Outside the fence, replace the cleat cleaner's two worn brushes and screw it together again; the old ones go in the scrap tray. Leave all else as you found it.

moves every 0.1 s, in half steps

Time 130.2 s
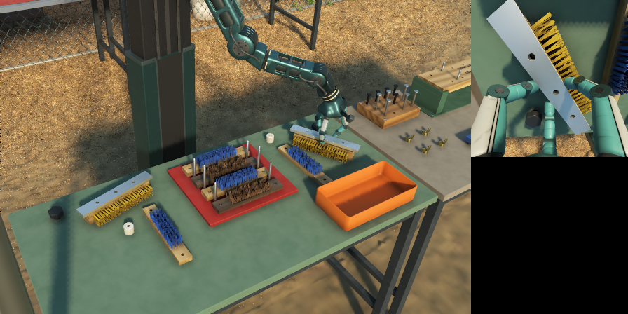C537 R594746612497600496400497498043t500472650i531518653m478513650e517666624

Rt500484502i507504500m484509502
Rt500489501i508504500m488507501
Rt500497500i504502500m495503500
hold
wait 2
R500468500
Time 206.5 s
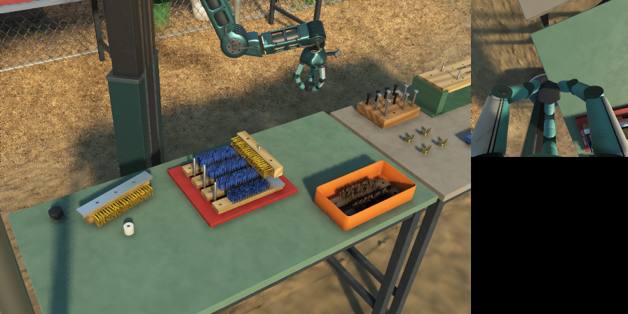C537 R580718653500600501470501405033t500474652i521512651m479512652e508669632

R494496500 B464502453
R491494496 B454503436
B445505427
B438506420
R500500500 B434507419
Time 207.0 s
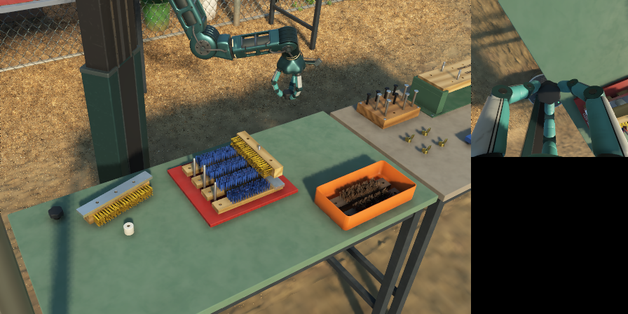C537 R556718634500600501452501412033t500474652i521512651m479512652e483669628

B433507421
B435507424
B439507430
B446506440
B455505453
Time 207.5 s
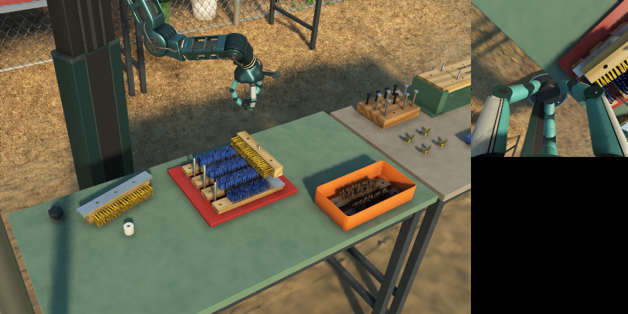C537 R520717616501600501431501428033t500474652i521512651m479512652e448669629

R506502500499500502500 B465504466
R506504500 B477504479
R506504500 B491503493
R506504500 B506503495
B522503481
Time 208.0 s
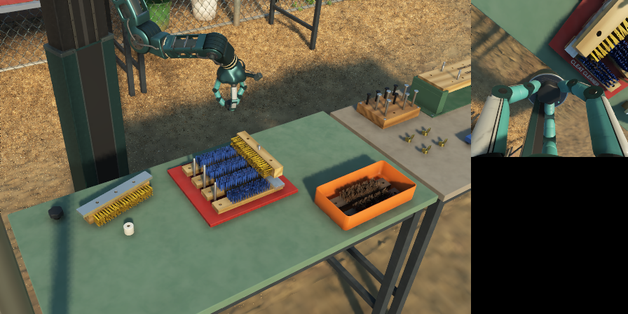C537 R509717614500600500426500433033t500474652i521512651m479512652e439669631

R507504494 B537502459
B549500440
R502504488 B556499433
B557498432
B553498436
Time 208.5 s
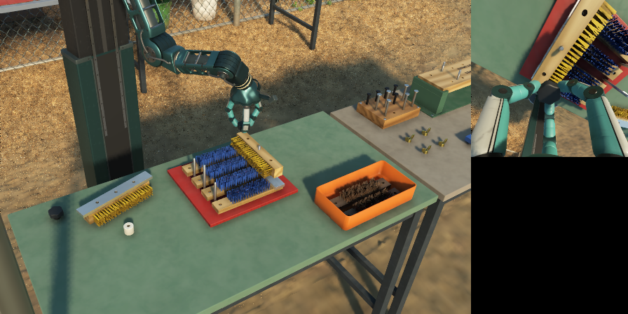C537 R520718579500600500417500445033t500474652i521512651m479512652e452669608

B544498445
B531499459
B515499475
R496494509
R498494510
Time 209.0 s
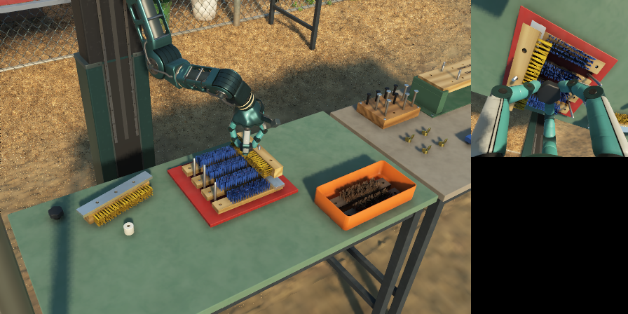C537 R521718555500600501411500455033t500474652i521512651m479512652e457669592

hold
Ri481490491m520490490
Ri481490491m520490490
Ri481490491m520490490
R498500499i481490491m520490490
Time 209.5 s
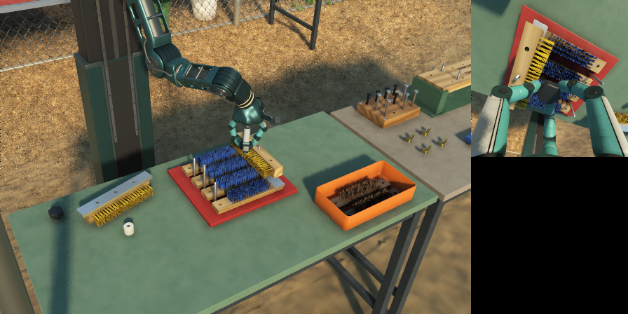C537 R521718556500600500411500454033t500474652i521512652m479512652e457669593

Ri481490491m520490490
Ri480490491m520490490
Ri480490490m520490490
R504500501500494500500t500514495i482491492m519491491 B500500500
R508500507500482500500t500510496i486494494m514493494
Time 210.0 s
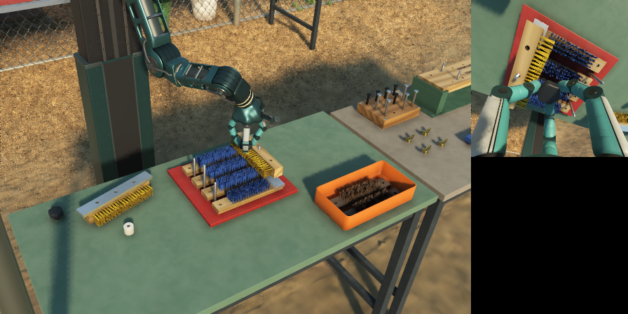C537 R521718557500600500412500453033t500474652i521512652m479512652e457669592

R512500513500468500500i486494494m514493494
R514500518500458500500i486494494m514493494
R517498522500454500500i486494494m515493494
R519498522500452500500i486494494m515493494
R517500522502450501500i486494494m515493493
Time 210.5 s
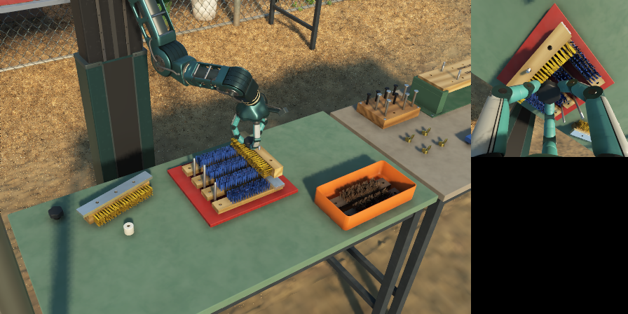C537 R525718562500600500435500424033t500474652i521512652m479512652e463666590

R517500522502450501500i486494494m515493493
R518498520500450500500i486494494m515493493
R517498522500452500500i486494494m515493493
R517498522500452500500i486494494m515493493
R517500522500452500500i486494494m515493493
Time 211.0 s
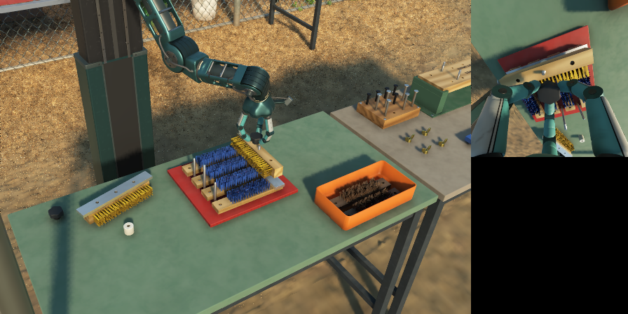C537 R529718567500600500471500404033t500474652i521512652m479512652e471661588

R516506519502454501500i486494493m515493493
R513514516502464501500i486494493m515494493
R508516512500476500500i486494493m515494493
R502510505i486494494m515494493
Ri486494494m515494493
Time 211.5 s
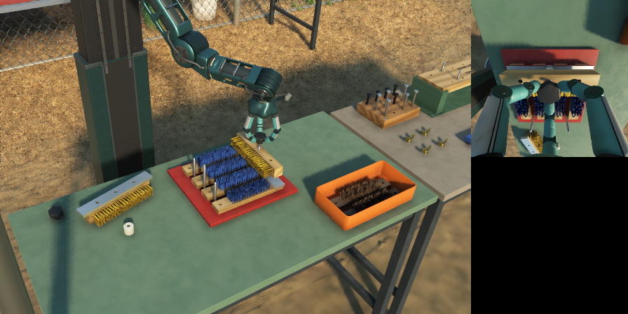C537 R533720571500600500503500400033t500474652i521512652m479512652e477656588

R498500499500500500500i486494494m515494493
Ri486494494m515494493
R500500500i486494494m515494494
Ri486494494m515494494
Ri486494494m515494494
Ri486494494m515494493
Ri486494494m515494493
Ri486494494m515494493
Ri486494494m515494493
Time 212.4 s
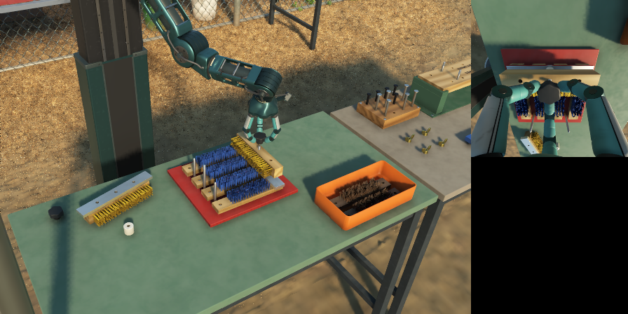C537 R533720571500600500503500400033t500474652i521512652m479512652e477656588

Ri486494494m515494494
R501506498i486494494m515494494
R500516496i486494494m515494494
R499518497i486494494m515494493
R499516497i486494494m515494493
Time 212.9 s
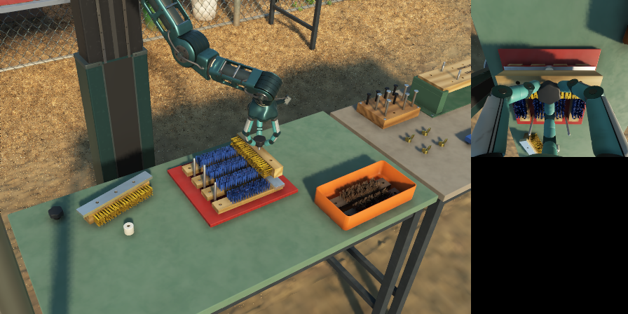C537 R532723571500600500503500400033t500474652i521512652m479512652e478656587

R500514500i486494494m515494493
R499516502i486494494m515494493
R499512502i486494494m515494494
Rt500511496i485493494m515493493
Rt500513495i483492492m517492492
Rt500514494i481491491m519491491
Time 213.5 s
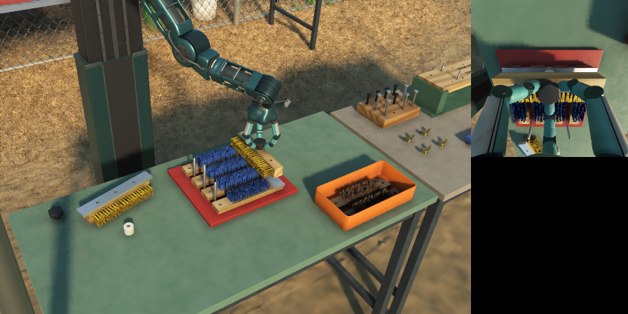C537 R533726571500600500503500400033t500474652i521512652m479512651e478655587

R498502499500502500500t500517493i478490489m522490489
R500502500500532500500t500519492i476488487m524488487
R500502500500570500500i476488487m525488487
R498502499499592497500i476488487m525488487
R498502499499598497500i476488487m524488487
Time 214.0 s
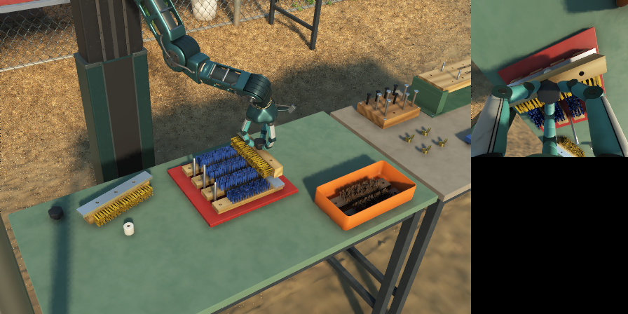C537 R533726571500600500455500411032t500474652i521512651m479512651e471661590

R500502500500600500500i477488487m524488487
R500502500500600500500i477489487m524489487
R500502500500600500500t500518492i477489488m524489487
R500502500501600498500t500516494i480490490m520490490
R500502500498600499500t500507498i491496497m509496497
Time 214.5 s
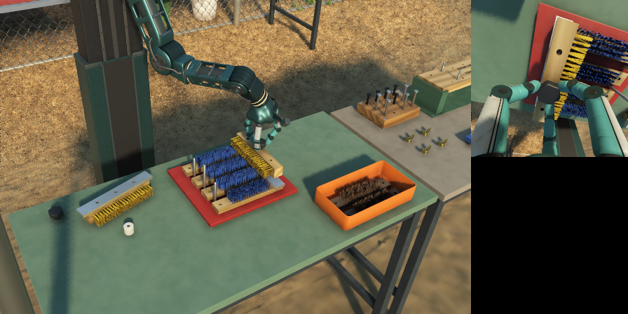C537 R532726571500600501402500480033t500474652i521512651m479512651e459670599

R500502500498594499500t500499500i501500500m500500501
R503502499498532499500t500499500m499500500
R501502498498452499500t500498500i501501500m499501500
R501502498500404500500i501501499m499501499
R503502499501388498500t500499499
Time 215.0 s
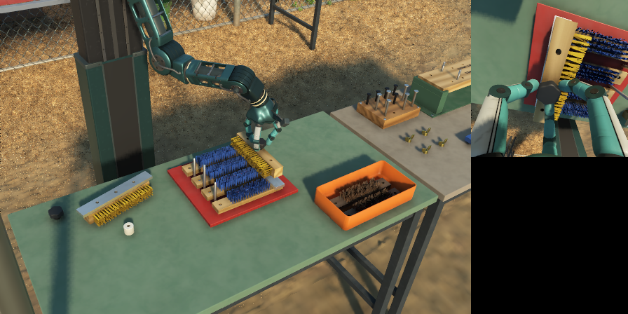C537 R532726571499600500404499473038t500471652i523513652m477513652e459670600

R503500499501386498500
R501498498500386500500
R501498498500386500500t500501500
R502498501500386500500t500499501i502501501m499501501
R502498501502386501500t500503501i499499501m502499501
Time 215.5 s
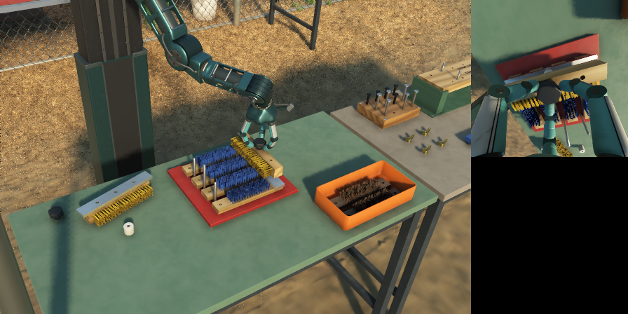C537 R532726571501600499486499401040t500471652i524514651m476514652e473660589

R500500500502390501500
R500498500502454501500t500504500i497498501m503498500
R500500500500542500500t500502499i498499499m502499499
R500500500498598499500t500510496i488493495m513492494
R498500499500614500500t500518491i479488488m523487487
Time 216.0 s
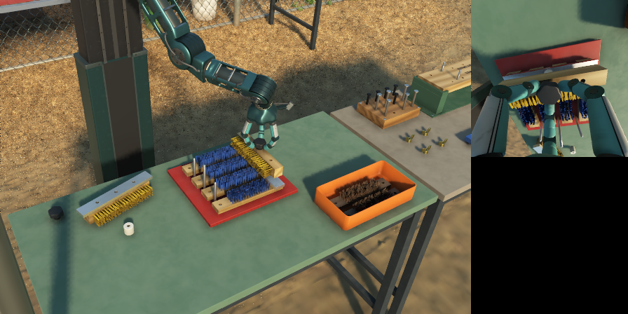C537 R533726571500600500475500403035t500473652i522513652m478512652e475659588

R498500499500614500500t500522490i475486486m526485485
R500498500500614500500i476486486
R500498500498614499500i475486486m525485485
R500498500499614497500t500519492i478487488m523486487
R500498500499612497500t500509497i490494495m511494495
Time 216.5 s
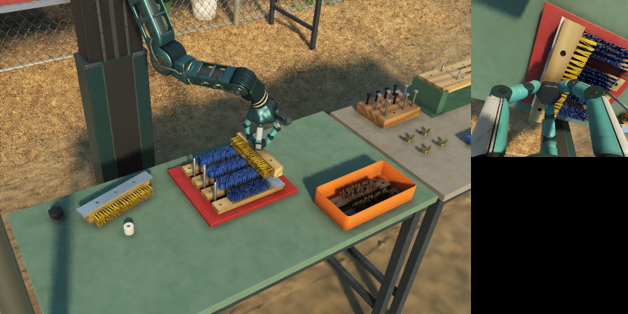C537 R532726571500600500404500473033t500474652i521512651m479512652e460669599

R500498500498610499500t500499500i500500501m500500501
R501498498500554500500t500499500i501501500m499500500
R501498498500468500500t500499500i501501500m499501500
R501500498500410500500t500499500i501501499
R500502500500390500500m500500499
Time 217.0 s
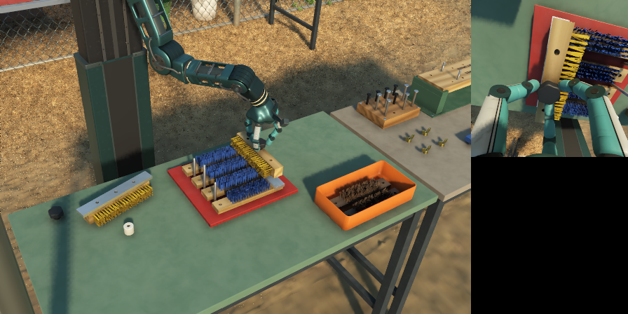C537 R532726571500600499403499477038t500472652i523513652m477514652e459670600

R500502500502386501500t500499499
R500500500502386501500
R500498500503386499500
R500498500502386501500
R500500500500386500500t500502501i498499501m503498501
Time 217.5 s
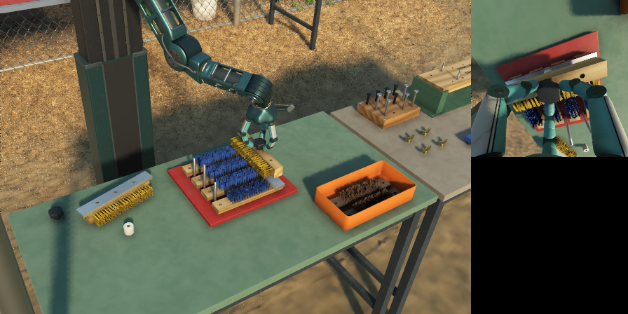C537 R532726571500600500481500402039t500471651i524514651m477513652e472661590

R502500501500386500500
R502498501502436501500t500497501
R502498501502526501500t500503499i495497498m505497498
R500500500500590500500t500511496i485491493m515491492
R497500501500612500500t500520492i477487487m524486486
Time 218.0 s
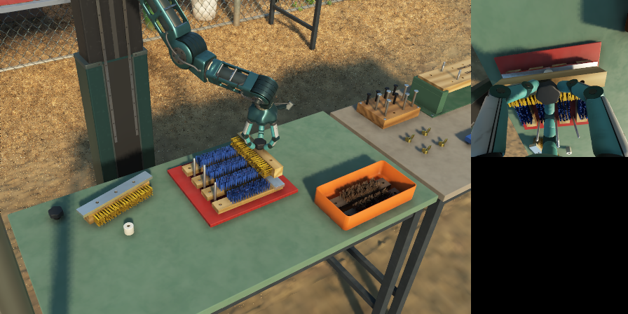C537 R533726570500600500479500402034t500472652i520512651m479512652e476658588

R497500503500614500500t500521490i476486485m527485483
R499498504500614500500m526485484
R501498503499614497500t500520491
R501498503499616497500
R501498503499614497500t500510496i488493494m514492493
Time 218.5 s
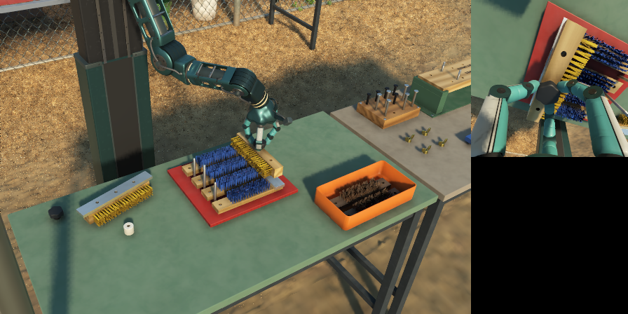C537 R532726571499600500405499469032t500473651i520511651m479512652e460669598

R502498501498612499500t500499500i500500501m501500500
R504498501498570499500i501500500m499500500
R504498500499486497500t500499500i501501500m499501500
R503500499498418499500t500499500
R501500496498392499500
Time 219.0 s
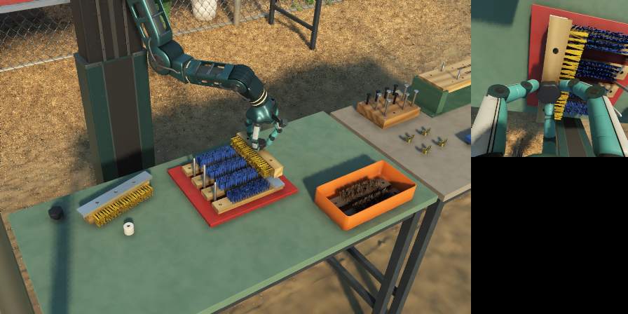C537 R532726571500600499404499471038t500471651i523513652m477513652e458670601

R501500498500386500500
R503500499502386501500t500501500
R503498499502386501500i499499499
R502498501501386498500
R500500500501386498500t500498501i501501501
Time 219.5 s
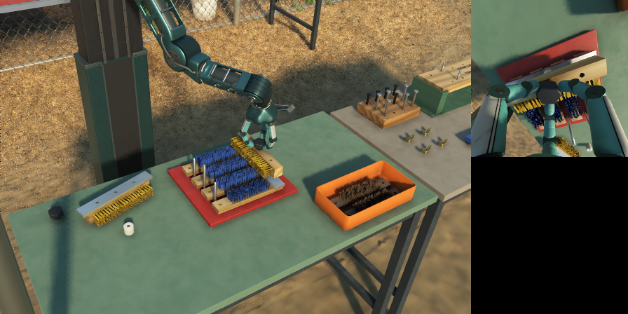C537 R533726571501600500477500403037t500471652i523513651m477513652e471661590

R500500500502388501500t500505499i492496498m509495497
R501498503501404503500t500514495i482489492m519489491
R501498503502446501500t500522490i473484484m527484484
Rt500520491
R499498502
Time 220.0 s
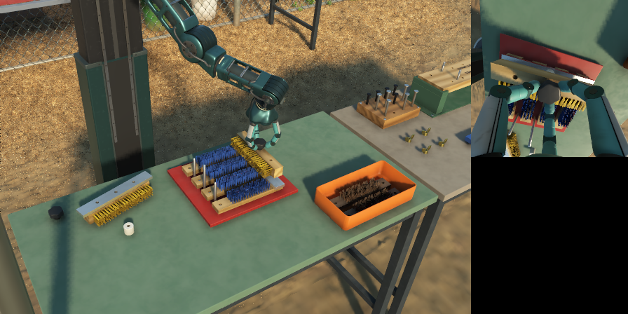C537 R533726571500600501532501405033t500474651i521512651m480511651e483651586

hold
R499498502498518499500t500518492
R500498500498560499500
R500498500498598499500
R500498500500614500500t500514494i479488489m520489489
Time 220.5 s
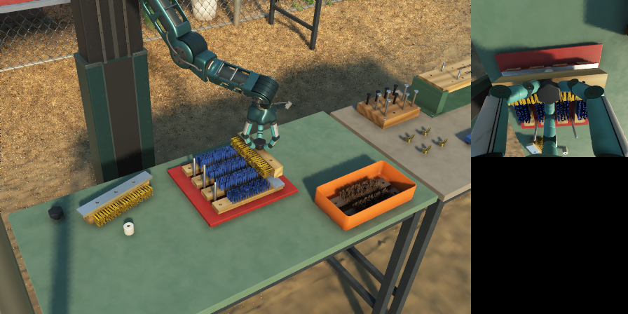C537 R532726571500600500483499401033t500474651i521512651m480511651e476657588

R502498501501616498500t500513495i480489490m519490490
R502498501501614498500t500515494i478488488m522488488
R502498501498614499500t500518492i475486485m524487485
R502498501498614499500t500519491i474485484m526486484
R503498499498612499500t500512496i484491492m516491492
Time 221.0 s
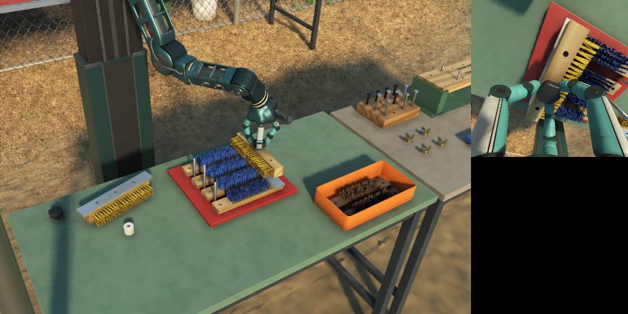C537 R532726571499600500406499465033t500474651i521512651m480512651e461669598

R503498499501610498500t500502499i497498499m503498499
R503498499499582497500t500499500i501500500m499500500
R501498498498504499500t500498500i501501500m499501500
R501500498500430500500t500498500
R501502498502394501500i501500500
